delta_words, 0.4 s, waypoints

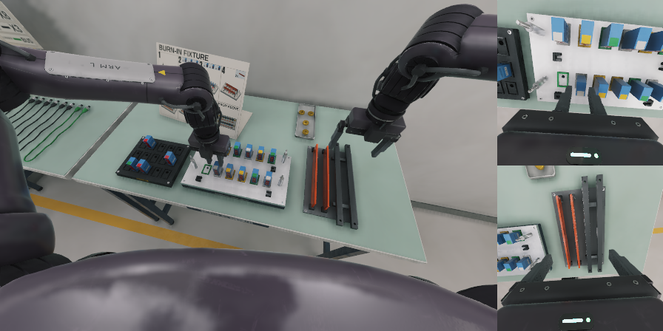R 302 402 317, 0 100 0, 97 0 -24, 110. L -114 497 337, 0 100 0, 97 0 -23, 31. Base. Camera 601, 0 84 54, 100 0 0

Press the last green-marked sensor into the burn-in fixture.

R right 0 L left 47 up 46 away 3 tipaway 0
